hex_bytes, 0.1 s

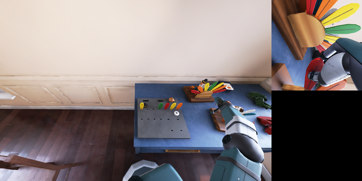R 739 698 418, 63 77 3, 8 -11 99, 2, tips 14 37 124, 21 53 126, 4 55 125. Base. Head 70 50. Camera 855, 0 77 64, 100 0 0

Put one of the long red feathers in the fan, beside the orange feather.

7F87FB8207F67F2809FFF800800800800800800800800800800800800800800
